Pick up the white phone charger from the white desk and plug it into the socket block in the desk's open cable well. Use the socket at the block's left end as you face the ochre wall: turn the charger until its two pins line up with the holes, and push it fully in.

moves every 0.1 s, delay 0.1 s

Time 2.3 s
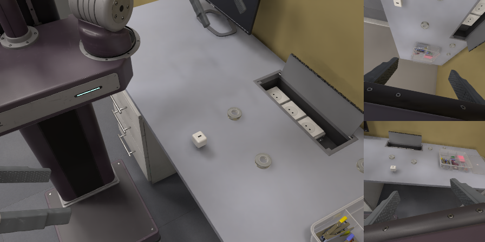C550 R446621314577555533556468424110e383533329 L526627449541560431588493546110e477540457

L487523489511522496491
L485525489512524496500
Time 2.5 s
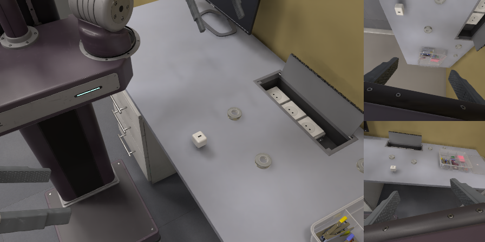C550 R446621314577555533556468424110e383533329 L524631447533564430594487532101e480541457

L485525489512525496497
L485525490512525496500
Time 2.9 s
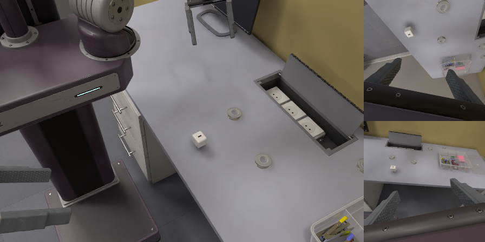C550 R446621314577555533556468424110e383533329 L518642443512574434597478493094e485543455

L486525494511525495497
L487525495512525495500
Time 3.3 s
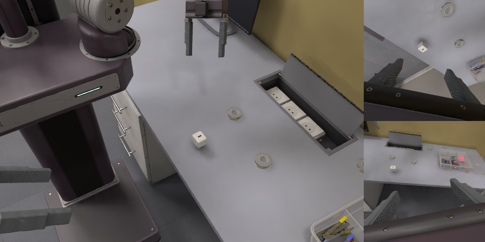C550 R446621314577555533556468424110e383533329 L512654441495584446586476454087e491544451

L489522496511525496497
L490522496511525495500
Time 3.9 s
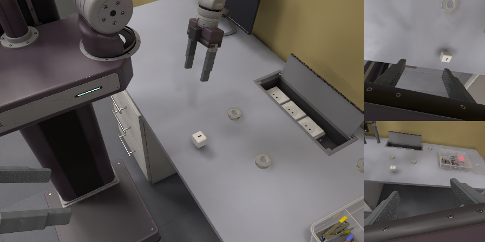C550 R446621314577555533556468424110e383533329 L507669438482595474543484411077e499545443

L496519494508525493496
L497518493507526492500
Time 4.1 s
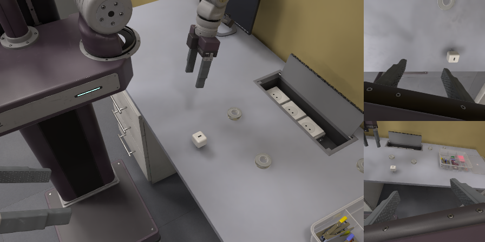C550 R446621314577555533556468424110e383533329 L506674437482597484525488404073e502547439

L498518491506526492497
L499517488505526491500
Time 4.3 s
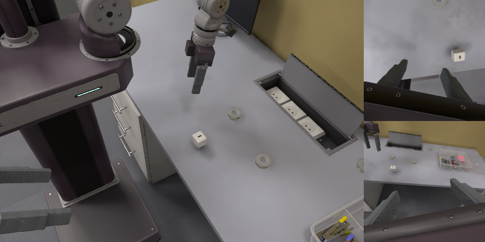C550 R446621314577555533556468424110e383533329 L505678436486599492505492400070e506548436

L502516485502525490500
L504514481499525489500
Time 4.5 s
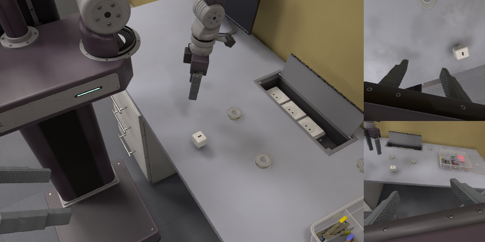C550 R446621314577555533556468424110e383533329 L505682433491600497485496401070e509551433

L504513477497525489500
L505511475495525489500
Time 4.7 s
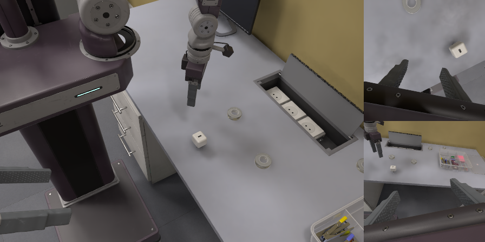C550 R446621314577555533556468424110e383533329 L507685429498600497467496406070e511554431

L506510473493525489500
L507509471492524488500
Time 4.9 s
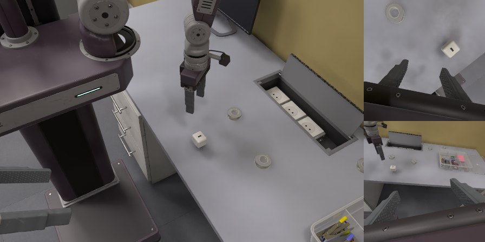C550 R446621314577555533556468424110e383533329 L508687423505600493449496414070e514557430

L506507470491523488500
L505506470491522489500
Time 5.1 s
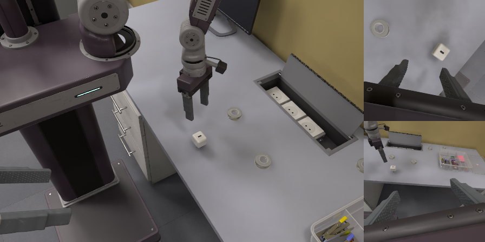C550 R446621314577555533556468424110e383533329 L510689417512598486434497425070e516561430

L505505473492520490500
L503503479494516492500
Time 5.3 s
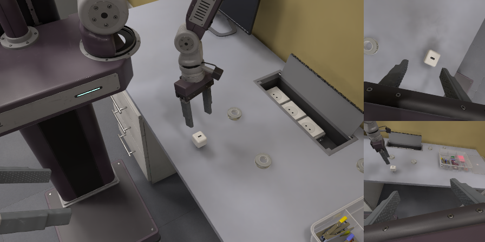C550 R446621314577555533556468424110e383533329 L511691410516596478423498437070e518565430

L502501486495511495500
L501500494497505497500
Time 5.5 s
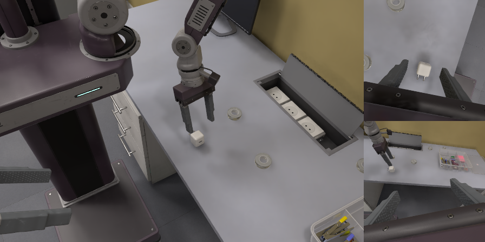C550 R446621314577555533556468424110e383533329 L511691406518594472416500445070e518567430

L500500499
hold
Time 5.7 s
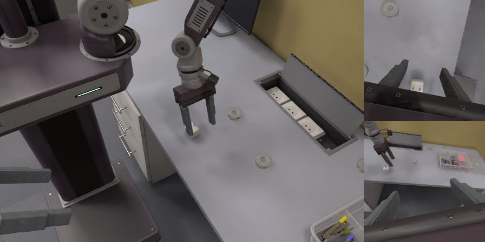C550 R446621314577555533556468424110e383533329 L512691405519594470415500448070e518567430

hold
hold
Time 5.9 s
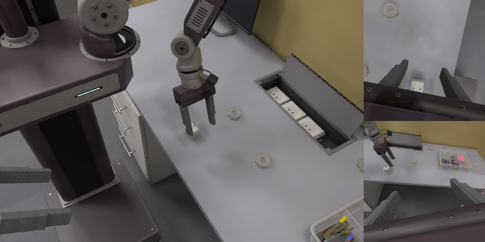C550 R446621314577555533556468424110e383533329 L512691405519593470415500448070e518568430

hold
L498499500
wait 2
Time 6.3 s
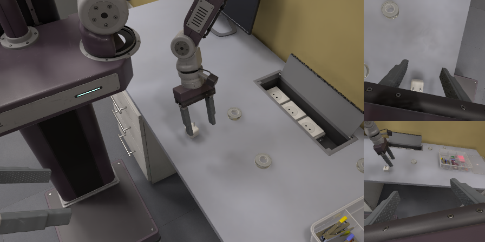C550 R446621314577555533556468424110e383533329 L512691405519593470415500447070e518568431

hold
L496504509497498499500
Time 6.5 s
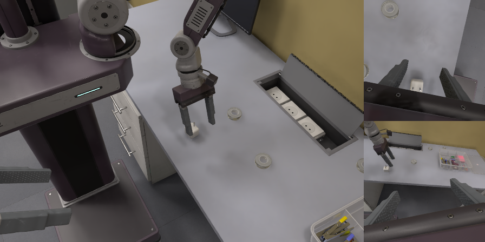C550 R446621314577555533556468424110e383533329 L512691405519593470415500447070e518568431

L493509518495497497500
L490513524493495495500
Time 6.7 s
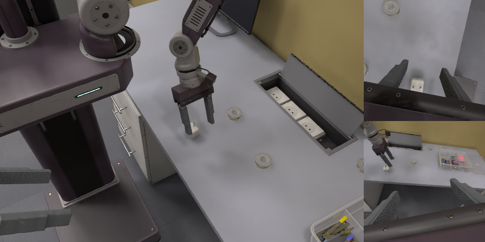C550 R446621314577555533556468424110e383533329 L510693408521592467416500446070e517572440

L488515525492494495500
L489517519494495495500
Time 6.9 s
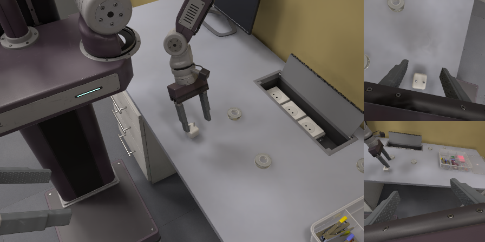C550 R446621314577555533556468424110e383533329 L508697414527589462419500442070e511578454

L491518512496497497500
L495518505499498499500
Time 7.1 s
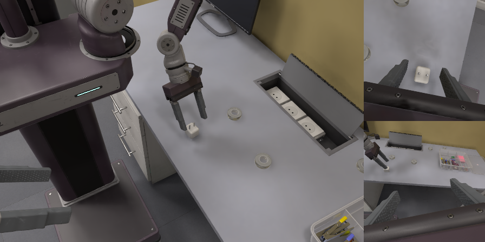C550 R446620315577555533556468424110e383533329 L506701417530587460420500440070e506584462

L498517502
L500515500
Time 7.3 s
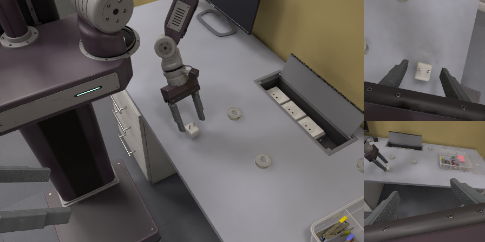C550 R446621314577555533556468424110e383533329 L506705417530586460420500439070e505589463

L499513500
L499512500500500500500
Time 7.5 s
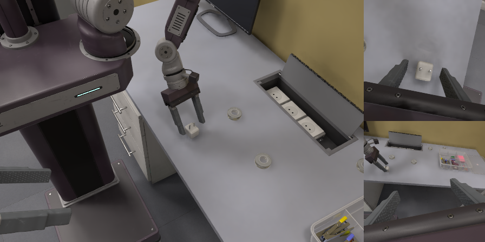C550 R446621314577555533556468424110e383533329 L506708417530587460420500439070e505592463

L499511500
L499509500
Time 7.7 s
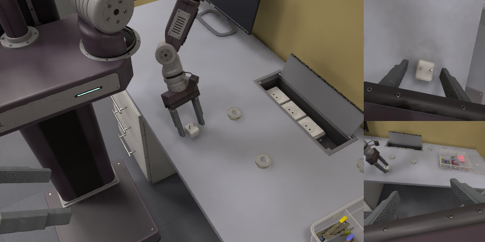C550 R446621314577555533556468424110e383533329 L506710417530586460420500440070e505594464

L500507500
hold
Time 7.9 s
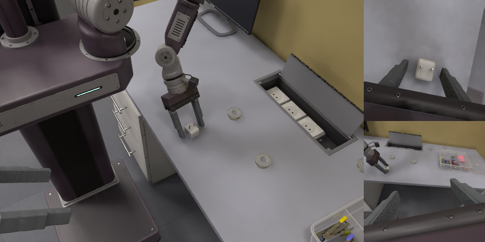C550 R446621314577555533556468424110e383533329 L506712417530586460420500439070e505596463

hold
L499499500
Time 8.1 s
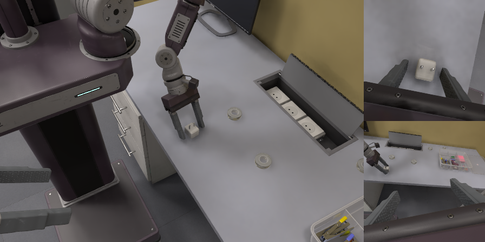C550 R446621314577555533556468424110e383533329 L506712417530587460420500439070e505596463

L499500500500500500460
L499500500500500500460
L499499499500500500460
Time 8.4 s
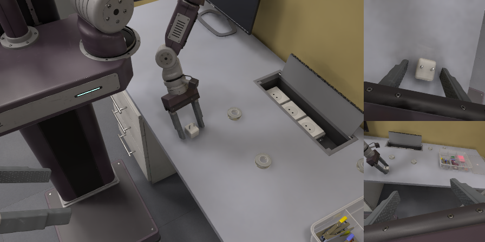C550 R446621314577555533556468424110e383533329 L506713417530587460420500439068e505596464

L499499499500500500460
L500499500500500500490
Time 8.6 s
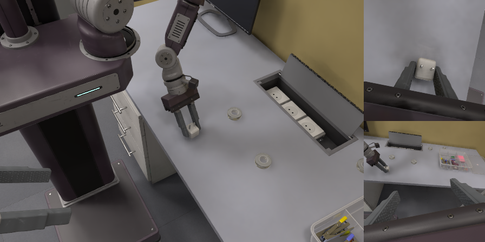C550 R446621314577555533556468424110e383533329 L506713417530587460420500439036e505596463

L500499500500500500490
L500499500500500500490
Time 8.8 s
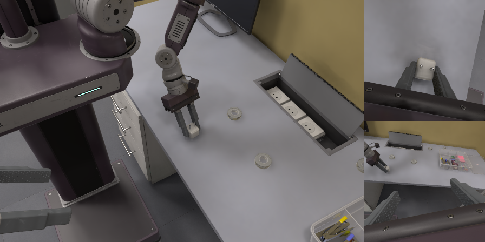C550 R446621314577555533556468424110e383533329 L506713417530587460420500439035e505596463

hold
hold
hold
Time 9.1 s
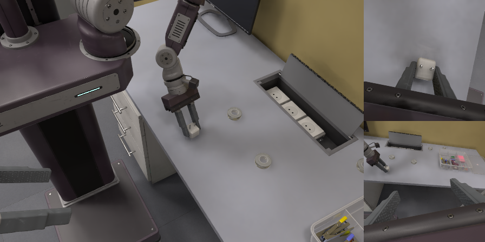C550 R446621314577555533556468424110e383533329 L506713417530587460420500439035e505596463

hold
L500490499
L500481500501500500500
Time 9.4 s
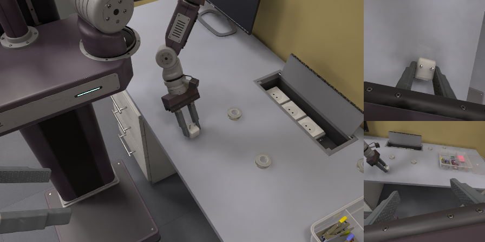C550 R446621314577555533556468424110e383533329 L506711417530587460420500439035e505595463

L503480501503503504500
L506484501506507508500
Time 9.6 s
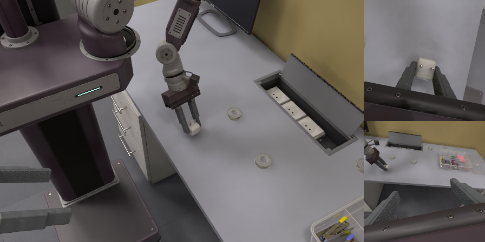C550 R446621314577555533556467424110e383533329 L506707418528588461420499441035e507589461

L511489501511511512500
L514492500516513515500
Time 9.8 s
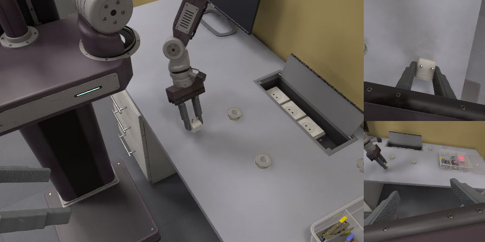C550 R446621314577555533556467424110e383533329 L508704418517593466415496447035e513581451

L516494499518514516500
L516495497520514515500
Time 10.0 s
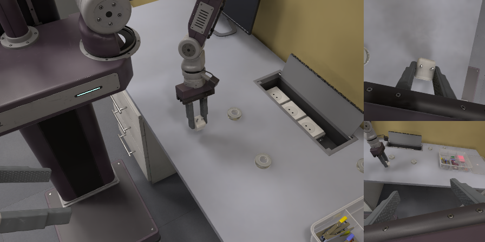C550 R446621314577555533556468424110e383533329 L512703418503597478411492455035e519574436

L514497498522514512500
L512497498523514510500
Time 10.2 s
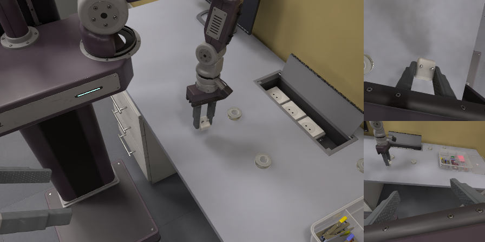C550 R446621314577555533556468424110e383533329 L515703418491599494408490463035e521571422

L510498498523513507500
L509499499524513504500
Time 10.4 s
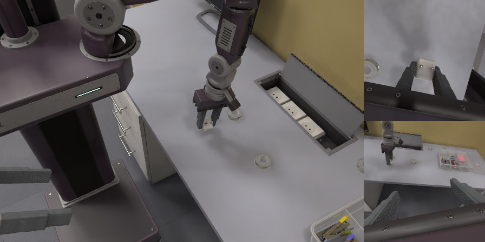C550 R446621314577555533556468424110e383532329 L517702417485598511405489471035e522572410

L509500501525514502500
L507500502526514501500
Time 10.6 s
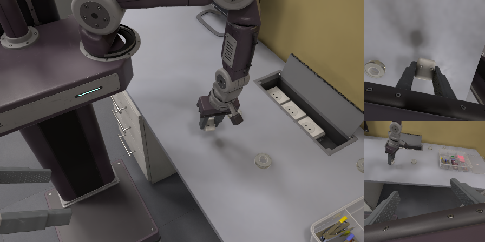C550 R446621314577555533556468424110e383532329 L519702417486594530403492479035e521575398

L505500502525514499500
L505500502525514498500
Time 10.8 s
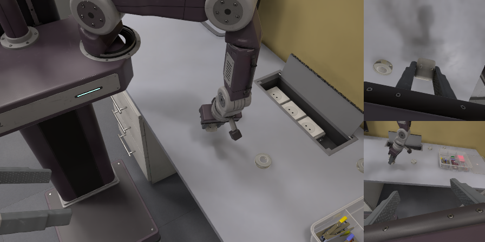C550 R446621314577555533556468424110e383532329 L521702417490587549401495488035e519580388

L505501503524514497500
L504501503524515497500
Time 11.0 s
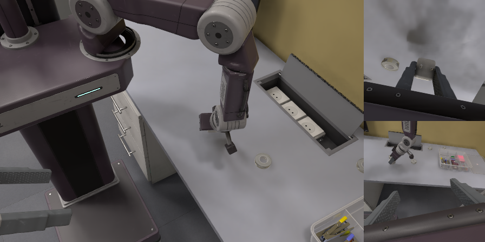C550 R446621314577555533556468424110e383532329 L522702418497577564400499497035e515587379

L503502503524515497500
L503504502523514497500
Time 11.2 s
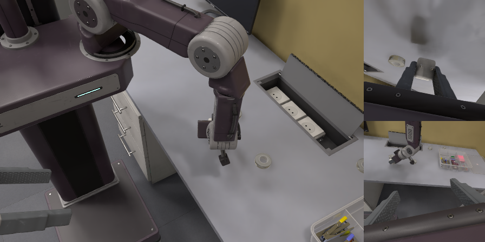C550 R446621314577555533556468424110e383532329 L523703418506564577400500508035e511596372

L502510502516510498500
L500517501508506499500
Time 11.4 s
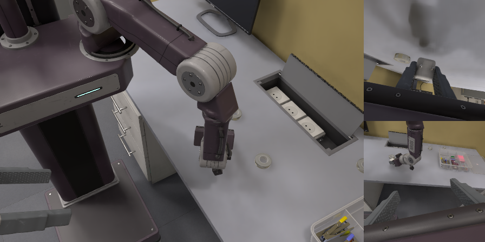C550 R446621314577555533556468424110e383532329 L524705418513553584401500516035e506606368

L499518501503502499500
L499515501500501499535
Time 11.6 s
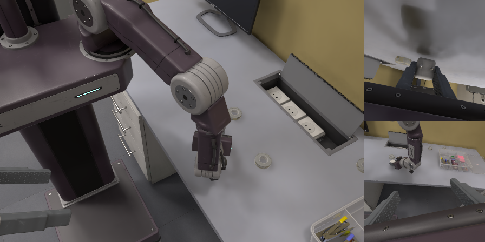C550 R446621314577555533556468424110e383532329 L524709418515550585402500518035e504612368

R499499501
L499502500
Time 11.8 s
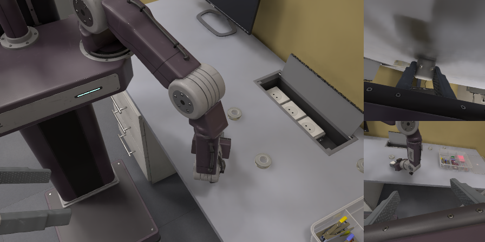C550 R446621314577555533556468424110e383532329 L524711418516550585402501518052e504614368

hold
L499498500
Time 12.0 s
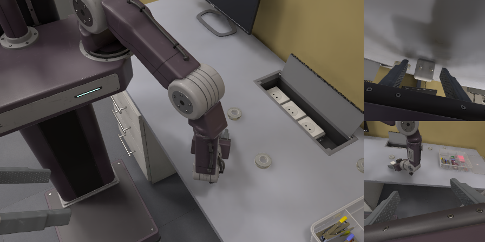C550 R446621314577555533556468424110e383532329 L524711418516551585402501518070e504614368

L499488496
L498477492500499500500
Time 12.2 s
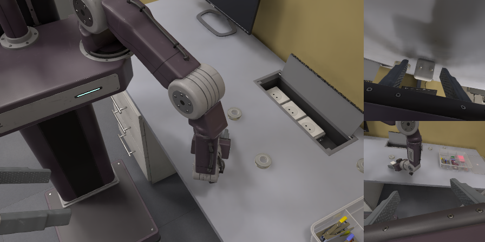C550 R446621314577555533556468424110e383532329 L524709418516551585402501518070e504612368

L495470491500497500500
L492468493500494500500
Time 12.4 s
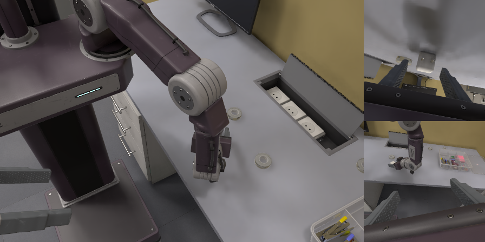C550 R446621314577555533556468424110e383532329 L523703415515551585401501517070e504605366

L489474498500486500500
L488483504500477499500
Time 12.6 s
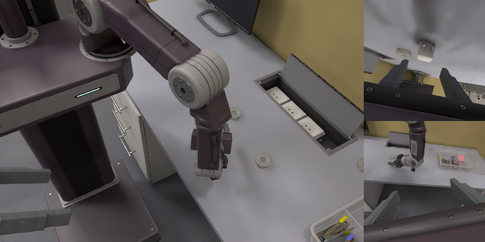C550 R446621314577555533556468424110e383532329 L521697414508551586400501508070e505600366

L487489507500473499500
L486490507499472500500
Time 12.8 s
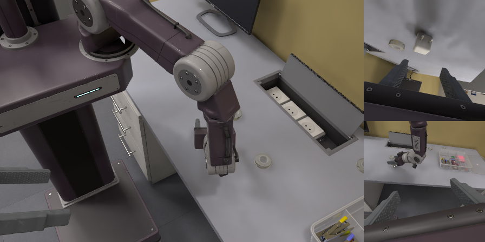C550 R446621314577555533556468424110e382532329 L518695416491551585401502488070e509599370

L486490506499472500500
L486489505499472499500
